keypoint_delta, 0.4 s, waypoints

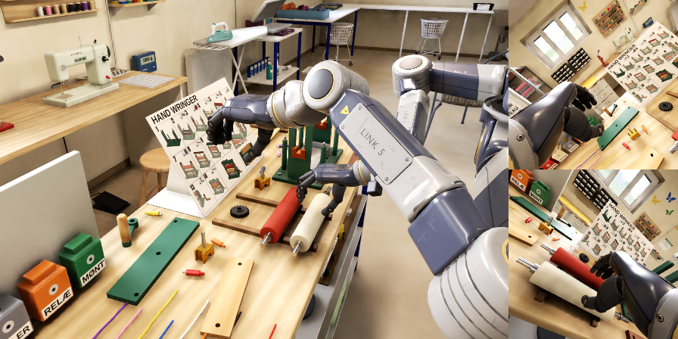R 144 517 803, -34 93 16, -85 -38 38, 50, tips 15 14 124, 21 79 125, 4 79 125, -12 80 122, -28 82 110. L -30 288 641, -33 90 27, 70 43 -57, 42, tips 15 -18 124, 21 -75 125, 4 -75 125, -13 -76 122, -27 -78 109. Base. Camera 600, 0 47 88, 100 0 0

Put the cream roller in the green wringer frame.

R501547501508503497492496504t500495500i500505500m500505500r500505500l500505500 L500500501504501498498498503t500500500m500500500r500500500l500500500 B500500500
